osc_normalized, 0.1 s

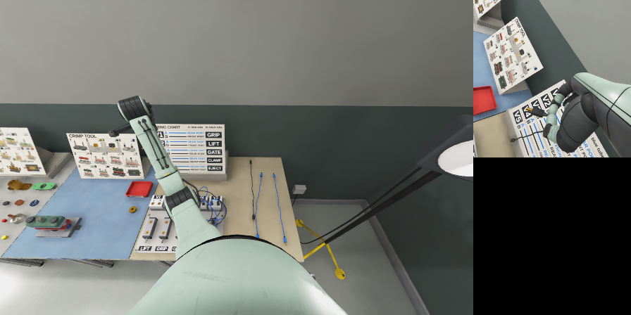R 658 391 390, 4 -7 -100, 83 56 0, 0, tips 24 46 130, 27 61 131, 8 54 75, -14 53 66. Base. Head 0 49. Camera 108 0 903, 66 0 -75, 0 -100 0

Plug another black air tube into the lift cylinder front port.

[0.000, 0.000, 0.000, 0.000, 0.000, 0.000, 0.99, 0.000, 0.000, 0.000, 0.000, 0.000, 0.000, 0.000, 0.000, 0.000, 0.000, 0.000, 0.000, 0.000, 0.000, 0.000, 0.000, 0.000]
